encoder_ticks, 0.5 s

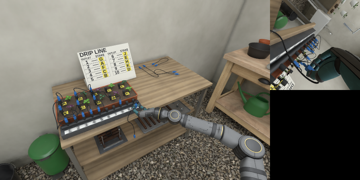R joints 52 79 89 92 -12 6 -154, 674 128 964, 99 14 -8, -14 99 0, 8, tips 14 29 105, 18 50 106, 4 50 105. Torso joints 417. Base. Camera 153 366 1544, 71 -31 -63, -40 -92 0
2634,2942,3063,3094,1906,2113,299,8,14,29,105,18,50,106,4,50,105,417,0,0,2048

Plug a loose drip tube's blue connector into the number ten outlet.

2593,2969,3069,3008,1890,2158,280,0,16,45,99,17,39,102,4,44,102,417,0,0,2048
